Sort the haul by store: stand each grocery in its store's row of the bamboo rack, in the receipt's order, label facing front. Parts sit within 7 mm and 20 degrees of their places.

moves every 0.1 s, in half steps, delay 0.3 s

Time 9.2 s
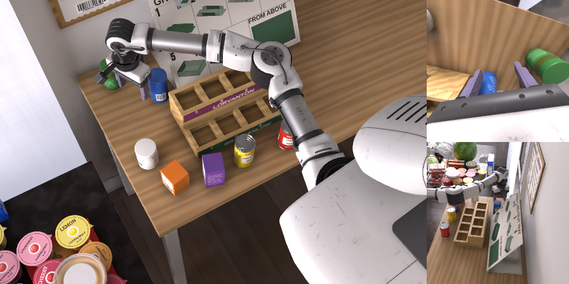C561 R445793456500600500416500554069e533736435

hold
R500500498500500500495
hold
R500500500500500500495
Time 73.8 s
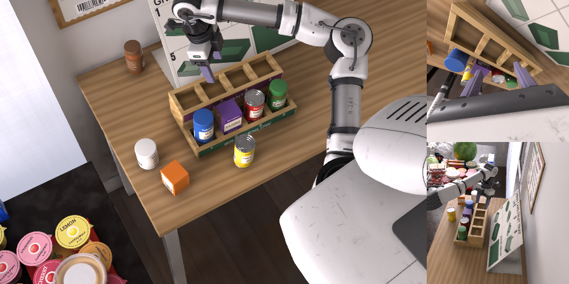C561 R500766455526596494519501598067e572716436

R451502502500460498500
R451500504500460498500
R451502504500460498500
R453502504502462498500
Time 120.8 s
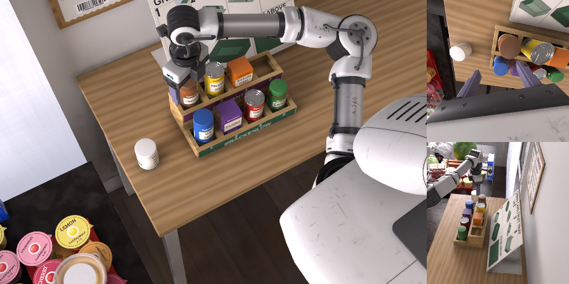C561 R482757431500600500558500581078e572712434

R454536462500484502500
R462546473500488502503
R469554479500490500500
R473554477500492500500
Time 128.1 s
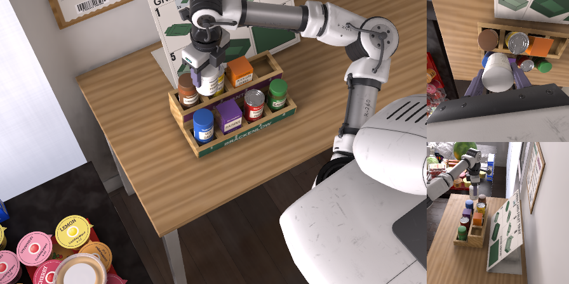C561 R498750439499600500569501573055e586711431

R566506556500518500500
R564508555500516500500
R562506555500516500500
R562504555500516498500
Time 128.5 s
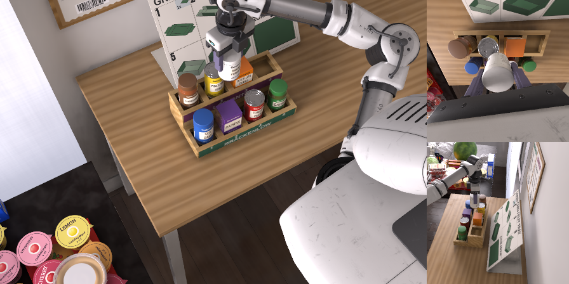C561 R511751451499600499577501564055e597713429

R562504555500516498500
R557510548500514500500e526516492
R548520541502512500500
R530532525
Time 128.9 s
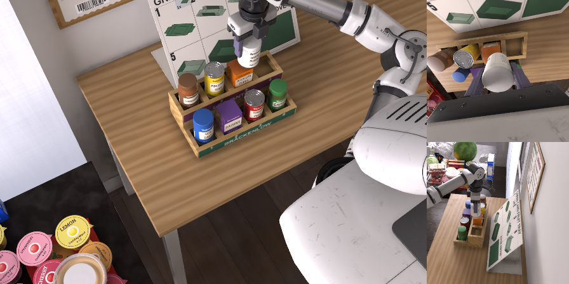C561 R524753462499600499584501555055e605715426

R514540515
R503548505500500500500
R500550502
R498546500
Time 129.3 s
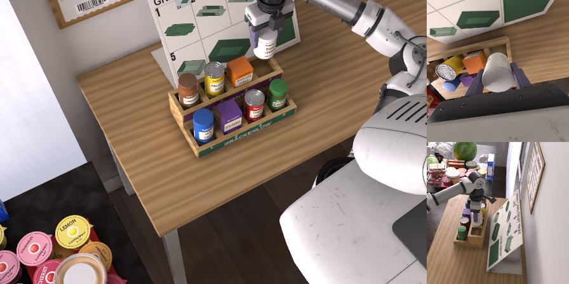C561 R534757471499600500588501548055e609719424

R498538500
R498522500
R500508500
R500500500
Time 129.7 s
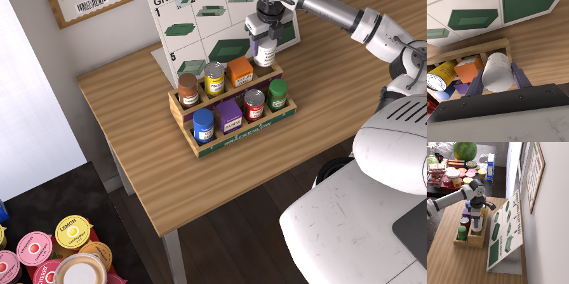C561 R535767472499600500588501547055e611724425

R500500500
hold
hold
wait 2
R502502498
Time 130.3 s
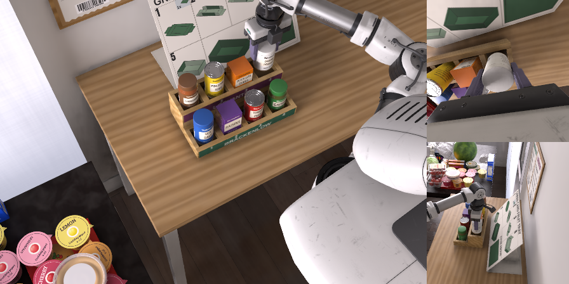C561 R534770472499600500588501548055e611725425

R502506498
R504508499
R502508500
R502508500
R500510500
R500510498
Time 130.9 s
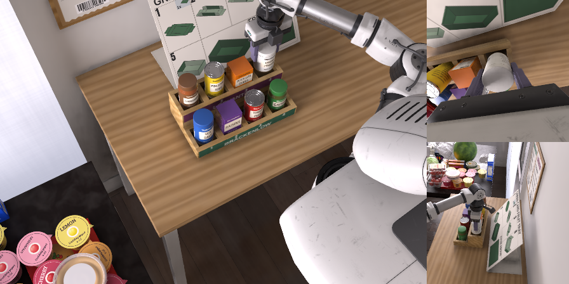C561 R535771471499600500588501547055e612726425

R500512498
R500512500
R500512500
R500510500
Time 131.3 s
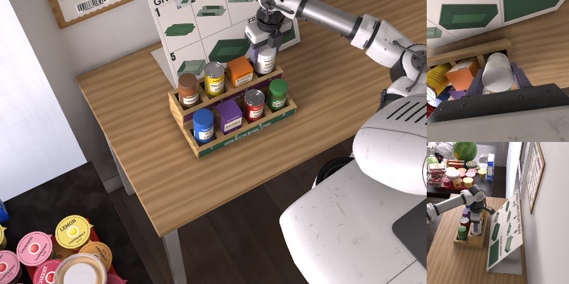C561 R535774471499600500588501548055e612727425

R500510500
R500510500
R500510500
R500508500
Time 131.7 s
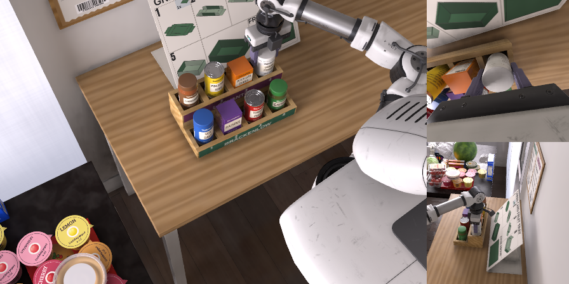C561 R535776471499600500588501548055e612728425

R500506498
R500506498
R500500500
hold
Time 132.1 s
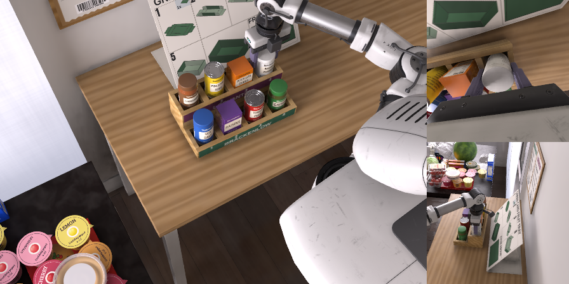C561 R535778471499600500588501548055e613729425

hold
hold
hold
hold
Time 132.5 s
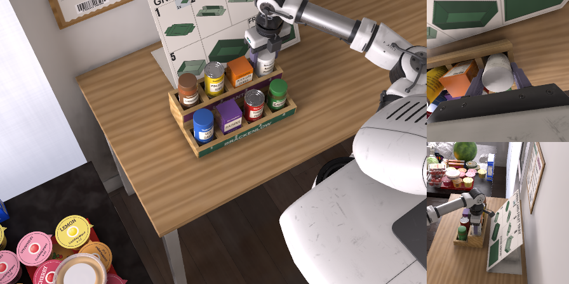C561 R535778471499600500588501548055e612729425

R500500500500500500514
R500500500500500500506
hold
hold
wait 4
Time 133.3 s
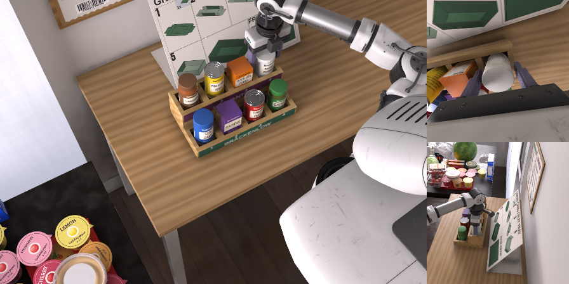C561 R535778471499600500588501548062e612729425

R500498498
R500494498
R500480498
R500468500
R500456500
R500450500
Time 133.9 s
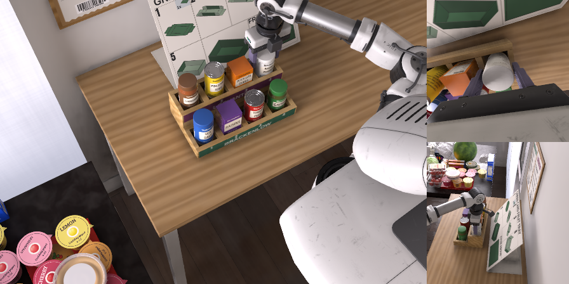C561 R535777471499600500588501548061e613728425

R498446500
R499450496500496500505
R500460488498488500500
R504470474498478500510
